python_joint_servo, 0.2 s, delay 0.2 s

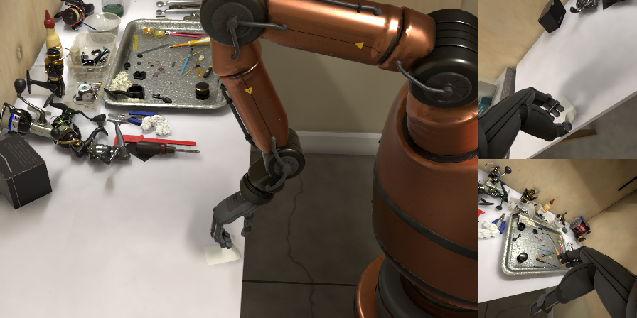R joints -44 69 -32 84 -35 11 63, 590 65 223, 0 0 -100, 100 0 0, 81, tips 13 -10 103, 18 89 104, 3 90 105, -11 90 102. L joints 36 56 -14 133 12 -51 3, 263 388 45, -7 -11 -99, -53 -83 13, 20, tips 13 -23 104, 17 -56 105, 4 -56 105, -11 -56 103. Torso joints 215. Camera -431 1002 1038, 56 -50 -66, -67 -74 0
right.servo_j([-0.767, 1.197, -0.555, 1.463, -0.607, 0.188, 1.106])
right.gripper.move(0.081)
right.move_thumb(0.013, -0.010, 0.103)
right.move_index(0.018, 0.089, 0.104)
right.move_middle(0.003, 0.090, 0.105)
right.move_ring(-0.011, 0.090, 0.102)
left.servo_j([0.637, 0.980, -0.245, 2.316, 0.209, -0.896, 0.058])
left.gripper.move(0.020)
left.move_thumb(0.013, -0.023, 0.104)
left.move_index(0.017, -0.056, 0.105)
left.move_middle(0.004, -0.056, 0.105)
left.move_ring(-0.011, -0.056, 0.103)
torso.move(0.215)

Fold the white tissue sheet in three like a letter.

left.servo_j([0.637, 1.024, -0.237, 2.337, 0.213, -0.993, 0.077])
left.move_thumb(0.012, -0.023, 0.104)
